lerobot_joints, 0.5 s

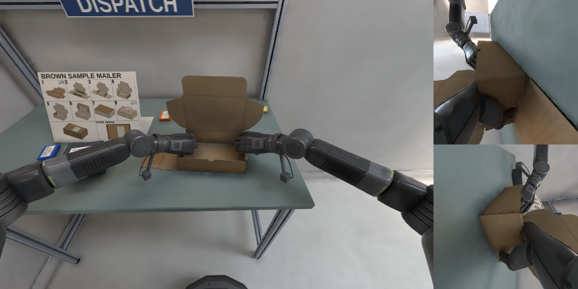R joints 61 47 -69 99 75 -31 -57, 556 -116 29, 67 10 -74, 0 99 13, 5, tips 16 38 123, 20 57 124, 4 58 124, -13 59 121, -28 60 110. L joints 70 45 -83 94 87 -24 -76, 575 100 20, 74 -13 -66, 16 99 -2, 0, tips 16 -33 122, 21 -47 124, 5 -45 122, -12 -45 120, -28 -49 109. Torso joints 293. Base. Head -1 42. Camera 88 -3 508, 72 -1 -70, -1 -100 0
{"right_j1.pos": 60.8, "right_j2.pos": 47.4, "right_j3.pos": -69.4, "right_j4.pos": 99.5, "right_j5.pos": 74.7, "right_j6.pos": -31.1, "right_j7.pos": -57.3, "right_grip.pos": 5, "right_thumb_x.pos": 16.4, "right_thumb_y.pos": 38.1, "right_thumb_z.pos": 122.7, "right_index_x.pos": 20.5, "right_index_y.pos": 57.2, "right_index_z.pos": 124.3, "right_middle_x.pos": 3.8, "right_middle_y.pos": 58.1, "right_middle_z.pos": 124.3, "right_ring_x.pos": -12.6, "right_ring_y.pos": 59.3, "right_ring_z.pos": 121.1, "right_little_x.pos": -27.5, "right_little_y.pos": 60.3, "right_little_z.pos": 109.6, "left_j1.pos": 70.1, "left_j2.pos": 44.9, "left_j3.pos": -82.9, "left_j4.pos": 93.5, "left_j5.pos": 86.8, "left_j6.pos": -24.2, "left_j7.pos": -76.3, "left_grip.pos": 0, "left_thumb_x.pos": 15.9, "left_thumb_y.pos": -33.2, "left_thumb_z.pos": 122.4, "left_index_x.pos": 21.2, "left_index_y.pos": -46.5, "left_index_z.pos": 124.4, "left_middle_x.pos": 4.8, "left_middle_y.pos": -45.2, "left_middle_z.pos": 122.0, "left_ring_x.pos": -11.8, "left_ring_y.pos": -45.2, "left_ring_z.pos": 119.9, "left_little_x.pos": -27.7, "left_little_y.pos": -49.3, "left_little_z.pos": 108.8, "t1.pos": 293.2, "forward.pos": 0.0, "left.pos": 0.0, "turn_left.pos": 0.0, "pan.pos": -0.8, "tilt.pos": 42.1}

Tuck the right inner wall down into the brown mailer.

{"right_j1.pos": 58.9, "right_j2.pos": 45.8, "right_j3.pos": -69.6, "right_j4.pos": 100.0, "right_j5.pos": 63.2, "right_j6.pos": -31.7, "right_j7.pos": -49.5, "right_grip.pos": 0, "right_thumb_x.pos": 17.6, "right_thumb_y.pos": 54.0, "right_thumb_z.pos": 116.0, "right_index_x.pos": 20.1, "right_index_y.pos": 49.2, "right_index_z.pos": 121.8, "right_middle_x.pos": 4.0, "right_middle_y.pos": 54.2, "right_middle_z.pos": 122.9, "right_ring_x.pos": -12.6, "right_ring_y.pos": 56.9, "right_ring_z.pos": 121.1, "right_little_x.pos": -27.2, "right_little_y.pos": 58.1, "right_little_z.pos": 109.2, "left_j1.pos": 68.4, "left_j2.pos": 44.7, "left_j3.pos": -83.0, "left_j4.pos": 93.0, "left_j5.pos": 88.3, "left_j6.pos": -22.7, "left_j7.pos": -79.5, "left_grip.pos": 0, "left_thumb_x.pos": 18.6, "left_thumb_y.pos": -56.4, "left_thumb_z.pos": 113.5, "left_index_x.pos": 18.8, "left_index_y.pos": -32.8, "left_index_z.pos": 118.1, "left_middle_x.pos": 4.9, "left_middle_y.pos": -43.1, "left_middle_z.pos": 120.9, "left_ring_x.pos": -11.7, "left_ring_y.pos": -45.0, "left_ring_z.pos": 119.8, "left_little_x.pos": -27.7, "left_little_y.pos": -49.2, "left_little_z.pos": 108.7, "t1.pos": 291.9, "forward.pos": -0.1, "left.pos": 0.3, "turn_left.pos": 0.0, "pan.pos": -0.9, "tilt.pos": 42.1}
